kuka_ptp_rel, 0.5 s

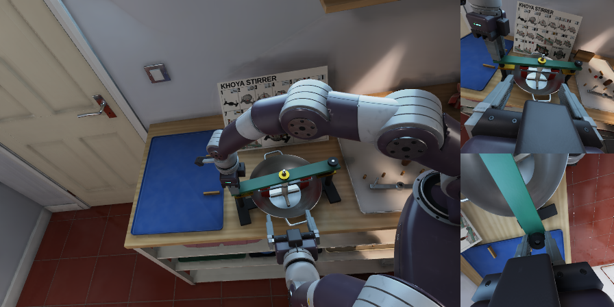R joints 5 58 18 60 0 44 162, 571 -234 167, 0 0 -100, -23 97 0, 31. L joints -26 13 84 70 -50 -58 10, 381 -130 228, 29 -87 -40, -95 -32 0, 94. Torso joints 909. Base. Camera 339 147 937, 29 -52 -80, -95 -26 -18

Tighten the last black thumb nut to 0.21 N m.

R: PTP_REL {A1 0.00, A2 -0.07, A3 0.03, A4 0.08, A5 -0.03, A6 -0.04, A7 0.17}
R: GRIP(46.0)
L: PTP_REL {A1 -0.02, A2 -0.07, A3 0.04, A4 0.06, A5 0.04, A6 -0.02, A7 -0.04}
